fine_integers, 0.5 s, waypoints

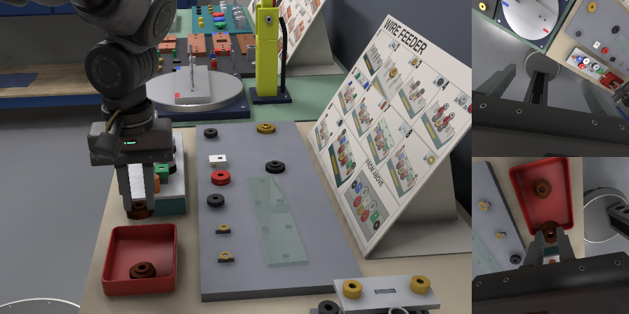R 303 -453 90, 0 0 -100, -96 28 0, 21. L 457 -10 447, 0 0 -100, 0 -100 0, 110. Camera 196 -1110 504, 33 82 -47, 93 -38 -2
30307,-45270,9013,18863,-25083,-42,2145,45688,-1028,44716,-31411,-7,7,11000

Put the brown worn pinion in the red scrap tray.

29946,-46512,3296,18863,-25093,9,1788,45707,-1017,44705,-31408,-6,8,11000
